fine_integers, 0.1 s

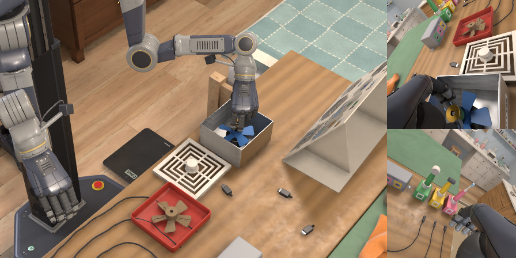R 385 -356 304, 0 0 -100, 96 -29 0, 62, tips 14 8 125, 21 85 125, 4 86 125, -12 86 122, -28 88 109. L 468 265 85, 1 1 -100, -55 83 0, 21, tips 16 -28 124, 24 -64 125, 6 -65 125, -10 -43 56, -22 -41 51. Base. Camera 1098 -906 1465, -38 57 -73, 82 58 2
38514,-35604,30363,25246,18687,71,6222,1449,843,12459,2103,8545,12536,402,8585,12530,-1242,8622,12172,-2791,8769,10945,46813,26455,8546,-9047,30010,81,2149,1601,-2811,12380,2370,-6421,12549,629,-6498,12481,-1004,-4313,5577,-2172,-4140,5103,0,0,0

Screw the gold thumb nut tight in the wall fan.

38548,-35573,30349,25250,18701,58,6233,1457,828,12459,2099,8575,12534,406,8585,12537,-1245,8603,12171,-2795,8774,10944,46930,26615,8568,-1925,31361,13,666,1533,-4721,11778,2206,-5349,12215,604,-5685,12193,-1017,-4343,5551,-2102,-4056,5190,12,-8,-3
